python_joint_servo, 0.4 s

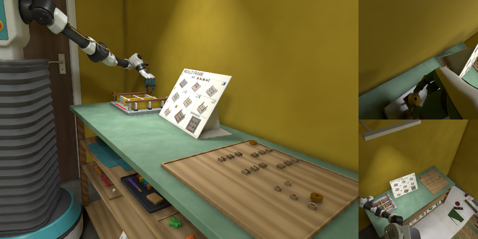R joints 43 37 30 -10 -85 100, 384 -692 876, 0 -1 -100, -60 -80 0, 11, tips 16 28 124, 20 64 125, 7 45 63, -10 43 56, -22 42 51. Torso joints 395. Base. Camera -1259 -631 1126, 95 -16 -27, -15 -99 5
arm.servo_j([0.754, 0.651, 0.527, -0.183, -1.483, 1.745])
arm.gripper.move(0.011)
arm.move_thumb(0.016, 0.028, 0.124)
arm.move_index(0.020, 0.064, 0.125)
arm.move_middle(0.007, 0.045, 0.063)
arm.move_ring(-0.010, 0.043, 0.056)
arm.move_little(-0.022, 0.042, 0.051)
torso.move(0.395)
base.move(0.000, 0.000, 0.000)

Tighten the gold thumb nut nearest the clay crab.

arm.servo_j([0.622, 0.675, 0.723, -0.111, -1.492, 1.639])
arm.gripper.move(0.015)
arm.move_thumb(0.016, 0.025, 0.124)
arm.move_index(0.020, 0.067, 0.125)
arm.move_middle(0.007, 0.045, 0.064)
arm.move_ring(-0.011, 0.043, 0.056)
